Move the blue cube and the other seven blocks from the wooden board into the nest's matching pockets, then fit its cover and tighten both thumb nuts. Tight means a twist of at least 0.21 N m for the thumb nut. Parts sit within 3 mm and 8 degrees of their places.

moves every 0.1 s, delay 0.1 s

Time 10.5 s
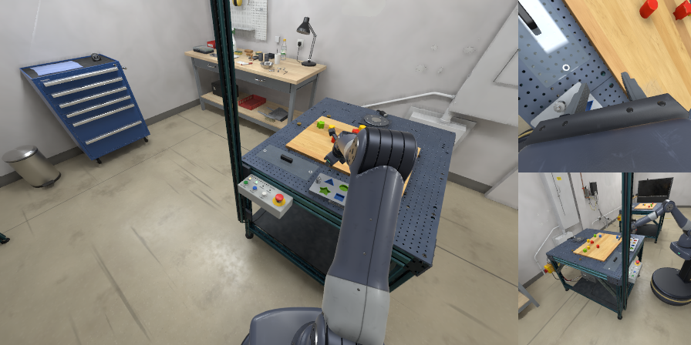C544 R587650427514581557580457541062e557562323 E500543

R539500499507517507500
R538500498507516508500
R539500497507516508500
R539500496507516507500
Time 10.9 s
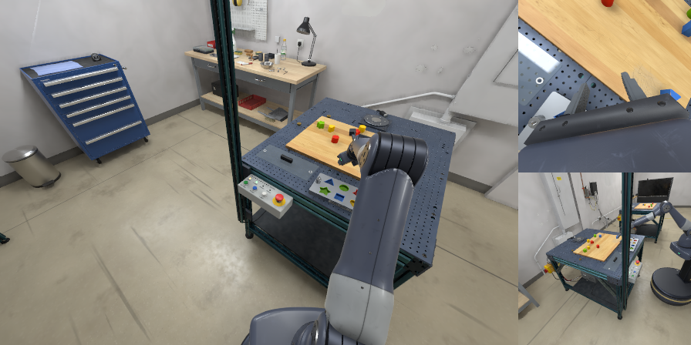C544 R604650427519577561592465516062e564565323 E500543

R539501494507516507500
R540500493507516508500
R540501492507516508500
R540502491508516507500
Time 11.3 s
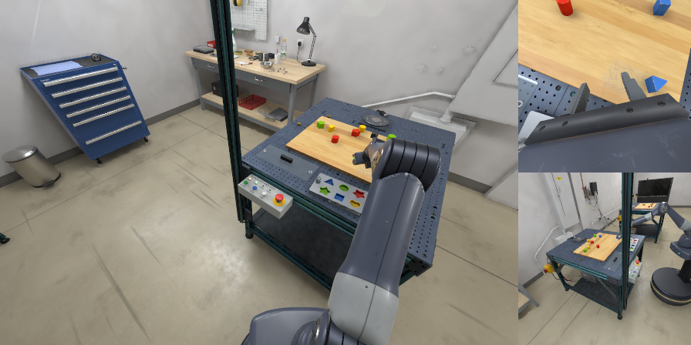C544 R621651425525573563596476489062e572568322 E500543

R541501490508516507500
R540502488508515507500
R538502488508514506500
R533503488507513506500
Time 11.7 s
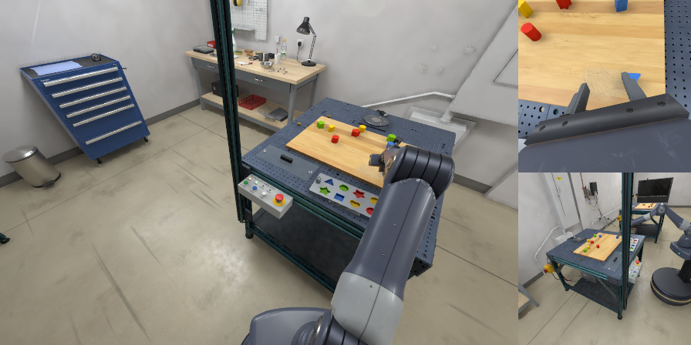C544 R639652421533569565593489465062e579572321 E500543

R524504490505510504500
R516503493504507502500
R508502496502503501500
hold
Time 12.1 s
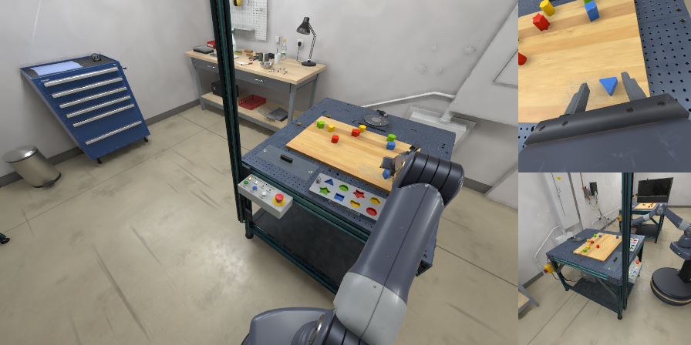C544 R650654417538566565587499450062e584575320 E500543

hold
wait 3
R498499499
hold
hold
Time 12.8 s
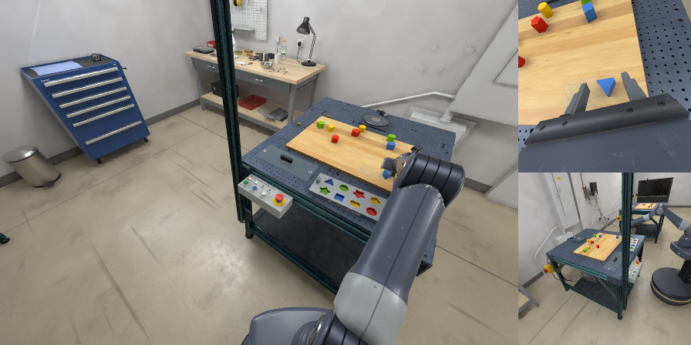C544 R651654417538566565586499450062e584575320 E500543

hold
R501501499500497500496
R502502499500493500500
R503503499500489500500
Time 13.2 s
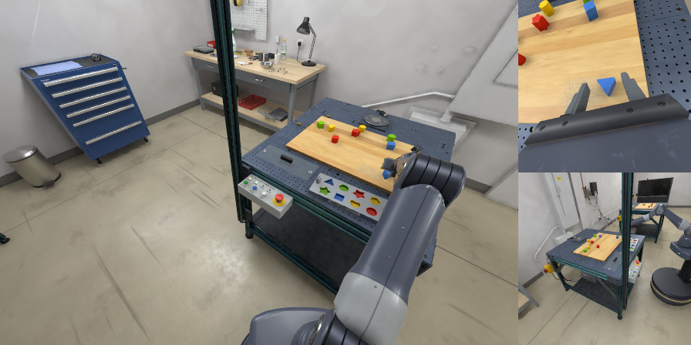C544 R651655417536566566588499453058e584576320 E500543

R502504500500486500500
R501505501501484501500
R501505501501484501500
R501505502501484500500
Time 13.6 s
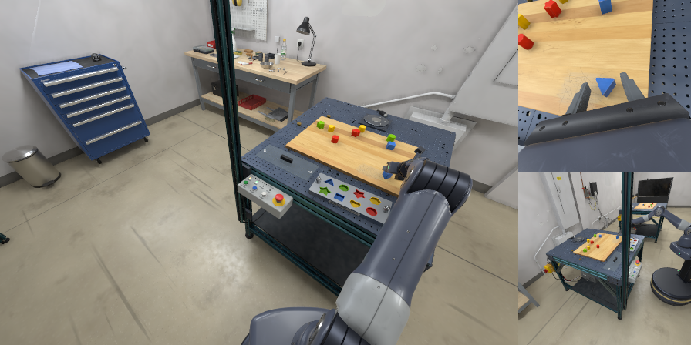C544 R652657417521566572596500472058e589580318 E500543

R500507503501486500500
R500510504500492500500
R501511505500497500500
R500507503
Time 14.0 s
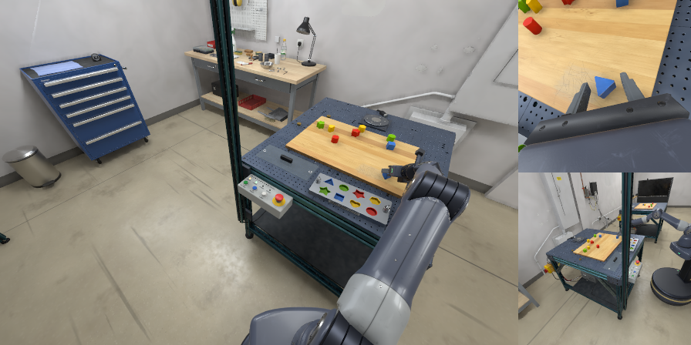C544 R652661419509566575599500488058e594588319 E500543

hold
hold
R499499499500501500460
R499499499500500500460
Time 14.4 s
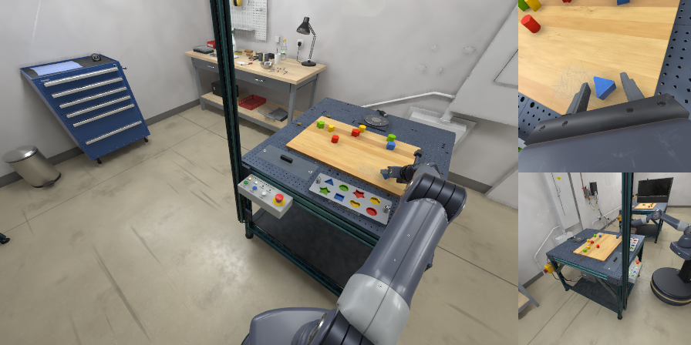C544 R653663420509566575599500488058e595590319 E500543

R499499499500500500460
R500499499500500500460
R500499499500500500463
R500499499
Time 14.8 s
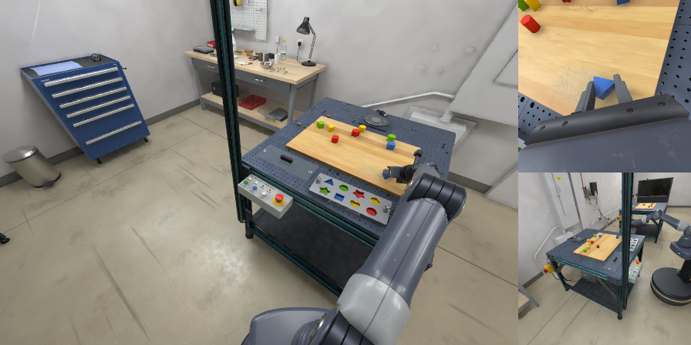C544 R653663420508566575599500488034e595590319 E500543

hold
hold
R499488499
R497477499
R488469498500496499500
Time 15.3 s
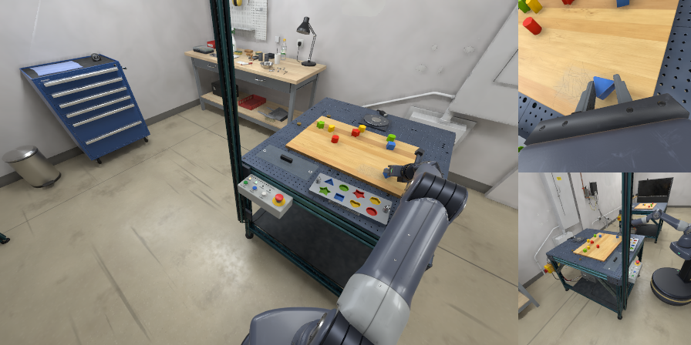C544 R653660420509566575599500488034e595589319 E500543

R476467498500491500500
R463474497500487500500
R453485495500483500500
R450493495500481500500
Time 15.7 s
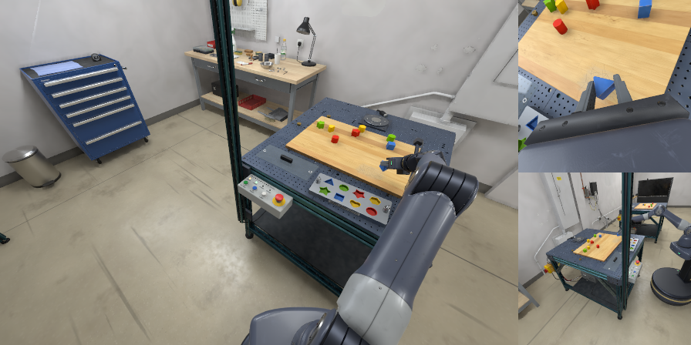C544 R640648419498566575600500503034e591579317 E500543

R453498495500481500500
R456499495500480501500
R458499495500480501500
R458499494500481500500
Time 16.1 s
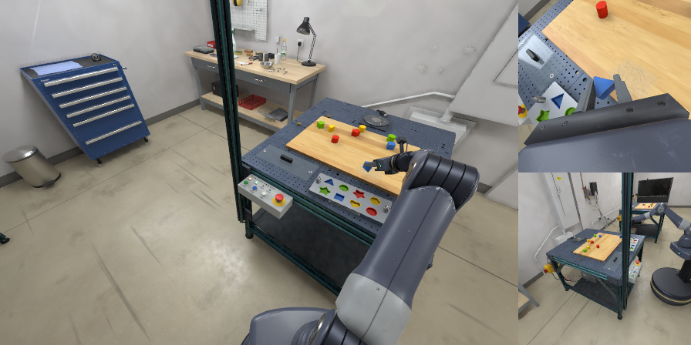C544 R621647417476566571595500532034e586573316 E500543

R459499494500481500500
R459499494500481500500
R458500494500481500500
R456502493500481501500
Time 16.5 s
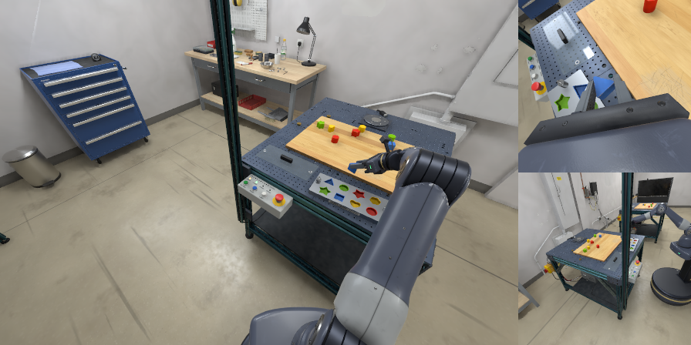C544 R603648415458566562582500557034e583572318 E500543

R455505493500481501500
R459513493500483500500
R466521494500485500500
R479524495500489500500
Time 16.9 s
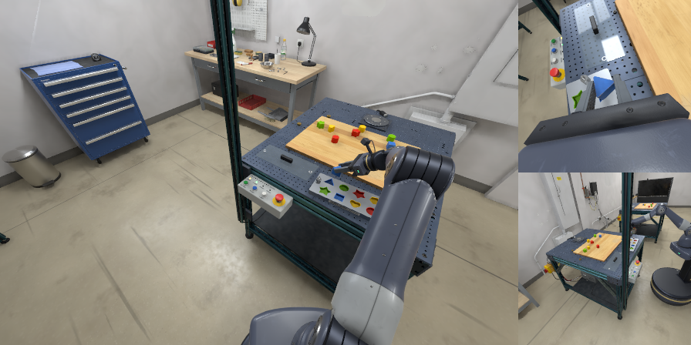C544 R584652412443566548564500577034e579573321 E500543

R491520497500493500500
R498511498
R499503499
hold
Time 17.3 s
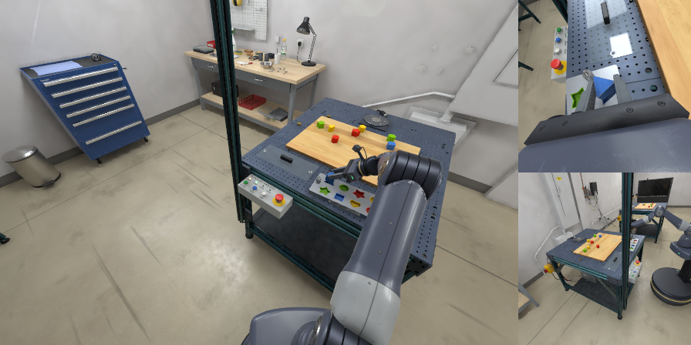C544 R580659412438566543557500582034e579578325 E500543

hold
hold
R502501499
R503503499
R502504499
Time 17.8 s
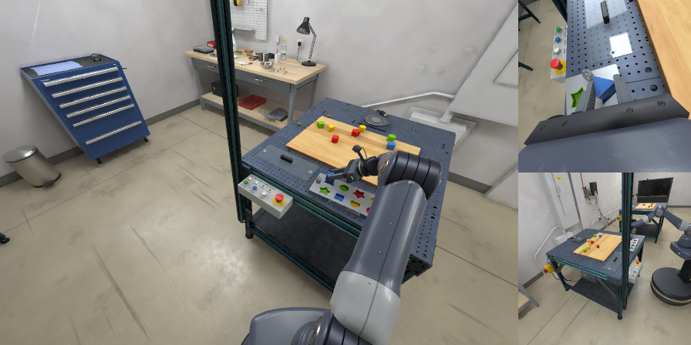C544 R581660412438566543557500582034e579578325 E500543

R500504500
R500504499
R500504499
R500504499
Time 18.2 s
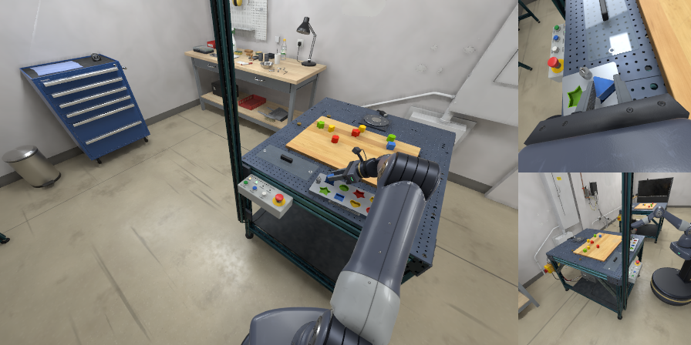C544 R581662412438566543557500582034e579580325 E500543

R499505499
R499506499
R499507499500501500500
R500504499
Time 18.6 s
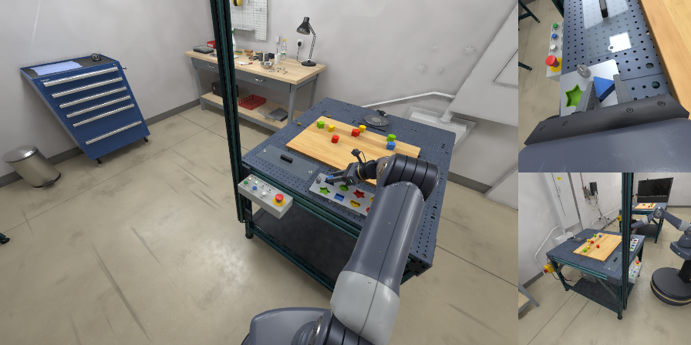C544 R581664412438566543557500582034e580581326 E500543

R500504499
R500502500
hold
hold
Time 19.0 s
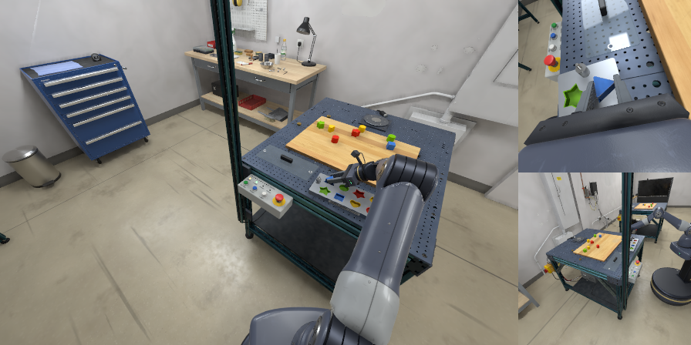C544 R581666412438566543558500582034e580582326 E500543

R500499499
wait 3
R500499499500500500514
R500499499500500500509
hold
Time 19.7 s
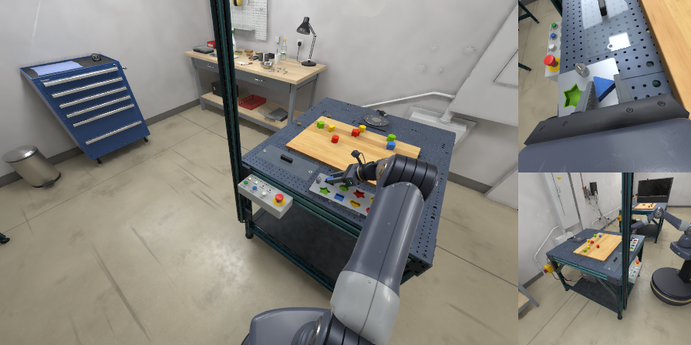C544 R581666412439566543558500581040e580581326 E500543

hold
R499496500
R499488500
R498477499501500500510
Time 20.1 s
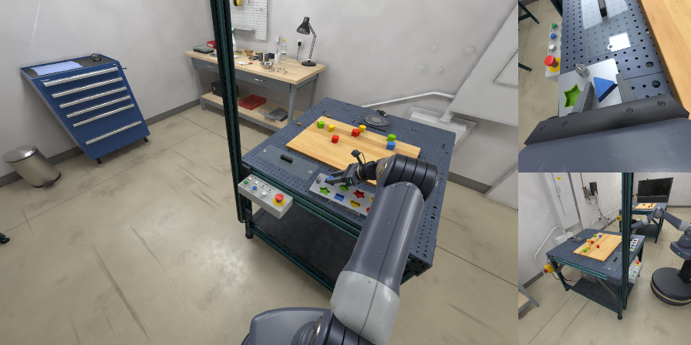C544 R581665412438566543558500581043e580581326 E500543

R492467500500503500500
R483462502500507500500
R467469505500510499500
R456479507499514499500
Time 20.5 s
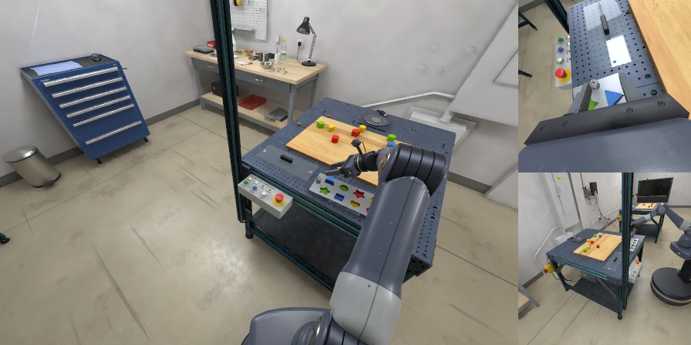C544 R576651413442566548564500577053e575571322 E500543

R449486507499516500500
R449491507500518500500
R449493507500518499500
R448493507499518499500
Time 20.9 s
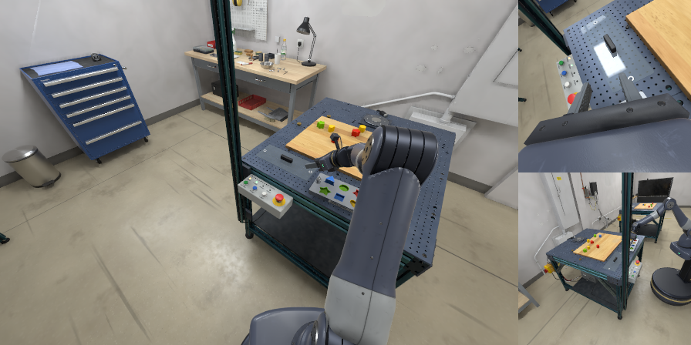C544 R554646416456567560581500559053e560558318 E500543

R449493507499518500500
R450493506499517500500
R454494505499513499500
R459494505500510499500
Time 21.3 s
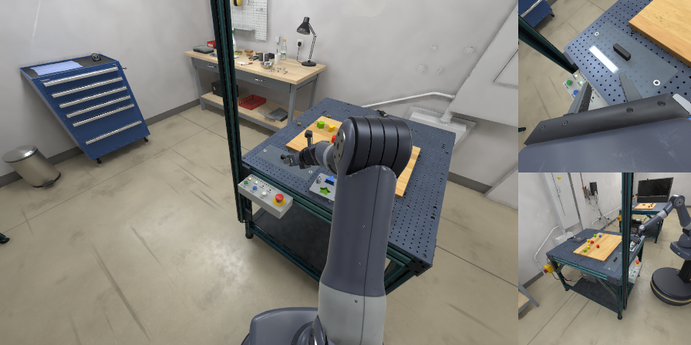C544 R532643420473568568593500536053e544551315 E500543

R471496503500507500500
R481496501500504501500
R492497500
hold
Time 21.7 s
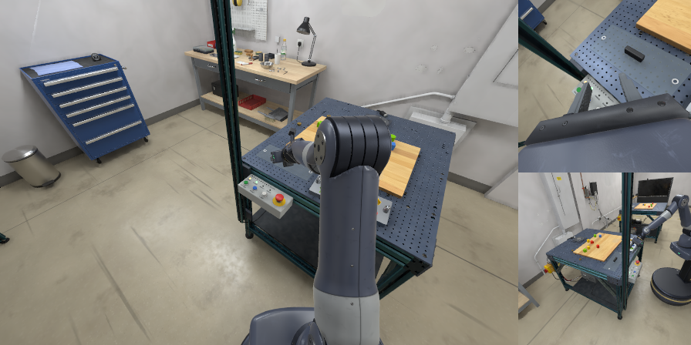C544 R521642421480568570596500528053e535550314 E500543

R501499500
hold
hold
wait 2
R502500498
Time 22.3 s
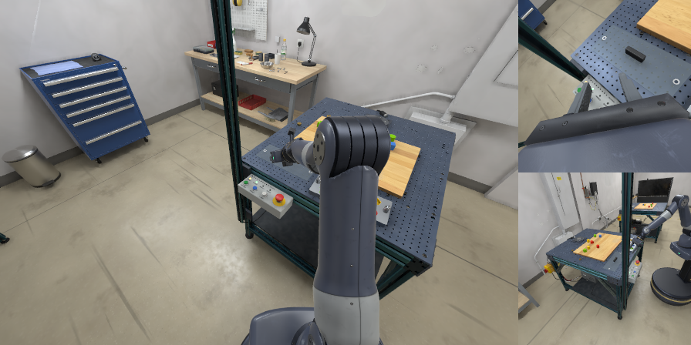C544 R520641421479568570596500528053e535550314 E500543

hold
hold
hold
B501501499
B505504493
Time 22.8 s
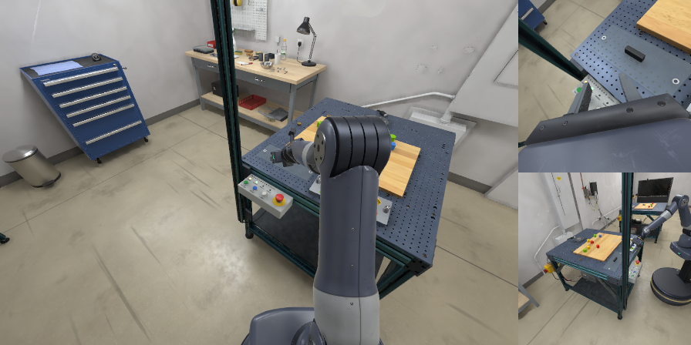C544 R521642421479568570596500528053e535550314 E500543

B512510483
B520517473
B528523463
B535528454
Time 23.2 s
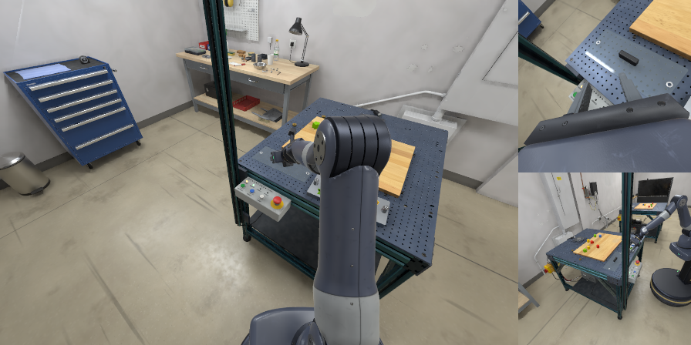C544 R521641421479568571596500528053e535550314 E500543

B541532446
B546535439
B549537435
B552540431
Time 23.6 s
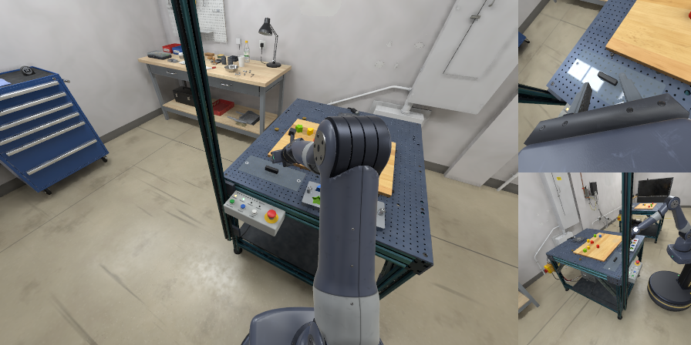C544 R521642421479568570596500528053e535550314 E500543

B553540431
B554541429
B551539433
B549537435
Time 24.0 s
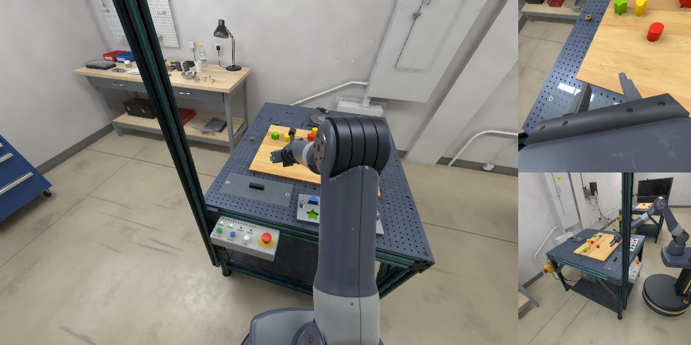C544 R521642421479568570596500528053e535550314 E500543

B545534441
B540532447
B534528454
B527522463
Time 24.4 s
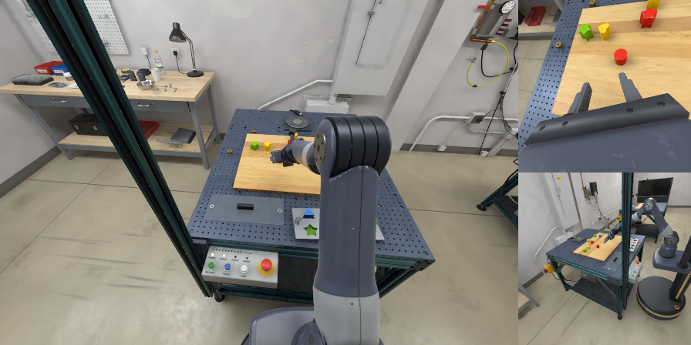C544 R521642421479568570596500528053e535550313 E500543

B520515474
B512509485
hold
hold
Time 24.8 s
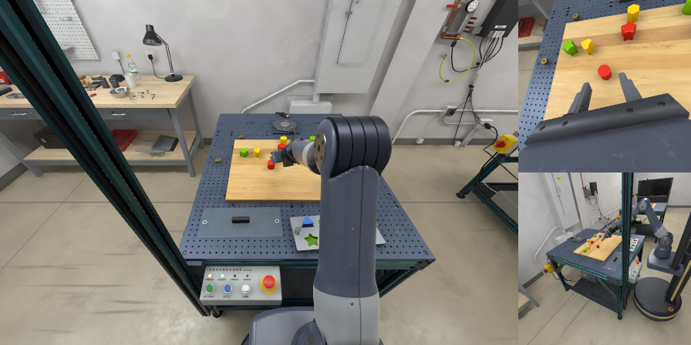C544 R521642421479568570596500528053e535550313 E500543

hold
hold
R498507506500497500507
R496514511499494500500
